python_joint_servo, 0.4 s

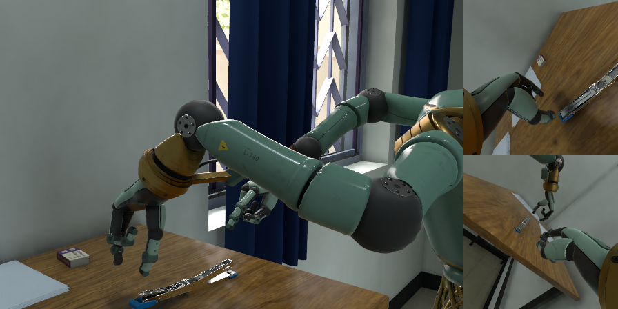R joints 101 -11 66 80 62 5 -133, 348 239 32, 7 43 -90, 15 89 44, 0, tips 28 65 79, 24 92 102, 4 33 54. L joints 135 105 68 96 -103 -75 -13, 339 492 60, 0 20 -98, -100 0 0, 23, tips 13 -15 104, 13 -64 105, 5 -37 61. Torso joints 544. Camera -118 864 291, 62 -77 -16, -78 -62 0
right.servo_j([1.769, -0.188, 1.150, 1.388, 1.082, 0.090, -2.330])
right.gripper.move(0.000)
right.move_thumb(0.028, 0.065, 0.079)
right.move_index(0.024, 0.092, 0.102)
right.move_middle(0.004, 0.033, 0.054)
left.servo_j([2.359, 1.832, 1.191, 1.669, -1.794, -1.300, -0.233])
left.gripper.move(0.023)
left.move_thumb(0.013, -0.015, 0.104)
left.move_index(0.013, -0.064, 0.105)
left.move_middle(0.005, -0.037, 0.061)
torso.move(0.544)

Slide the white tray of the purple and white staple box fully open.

right.servo_j([1.768, -0.188, 1.151, 1.389, 1.080, 0.093, -2.330])
right.move_thumb(0.028, 0.066, 0.079)
right.move_index(0.024, 0.091, 0.102)
left.servo_j([2.360, 1.826, 1.191, 1.667, -1.793, -1.301, -0.229])
left.move_middle(0.005, -0.037, 0.063)
